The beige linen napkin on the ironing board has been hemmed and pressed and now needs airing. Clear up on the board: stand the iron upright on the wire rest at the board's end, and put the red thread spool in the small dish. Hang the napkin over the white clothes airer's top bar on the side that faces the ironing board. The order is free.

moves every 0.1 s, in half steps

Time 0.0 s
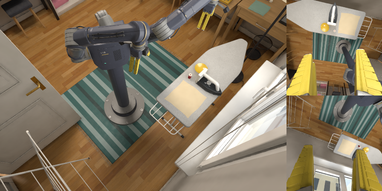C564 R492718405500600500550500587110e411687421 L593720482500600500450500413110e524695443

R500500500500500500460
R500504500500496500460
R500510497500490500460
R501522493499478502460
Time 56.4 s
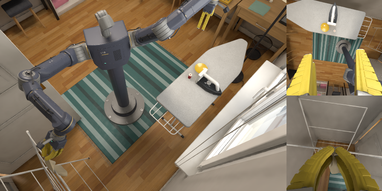C564 R372757289448565445428501569000e341723382 L593720482500600500450500413110e525695443

R533550532504506501500
R526558525503506503500
R518562516
R509564508501504498500
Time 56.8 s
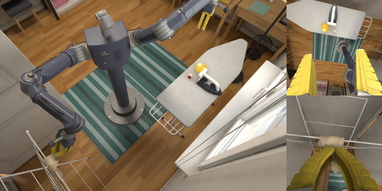C564 R377770294445565447430500572000e343726380 L593720482500600500450500413110e525695443

R497562497
R491558489
R485552484
R480544483
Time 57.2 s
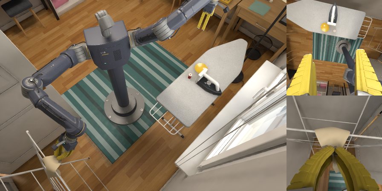C564 R375782291445566448431500573000e342733377 L593720482500600500450500413110e525695443

R479532482
R482526481
R486516485
R489510491
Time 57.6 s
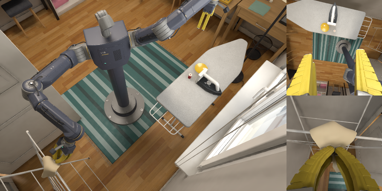C564 R371787288445566448431500573000e340737376 L593720482500600500450500413110e525695443

R495504496
hold
hold
hold
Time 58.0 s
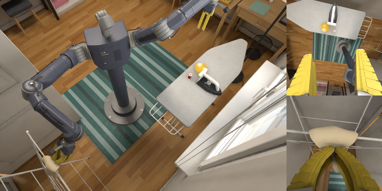C564 R371787287445566448431500573000e340738375 L593720482500600500450500413110e525695443

hold
R500500500500500500540
R500500500500500500540
R500500500500500500540
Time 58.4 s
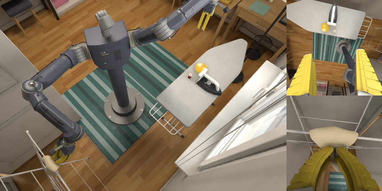C564 R371787287445566448431500573012e340738375 L593720482500600500450500413110e525695443

R500500500500500500540
R500500500500500500538
hold
hold
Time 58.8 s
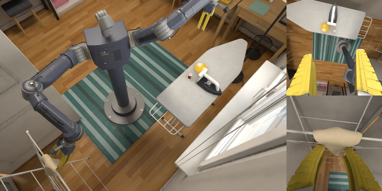C564 R371787287445566448431500573057e340738375 L593720482500600500450500413110e525695443

hold
R500500500500500500497
hold
R500500500500500500508
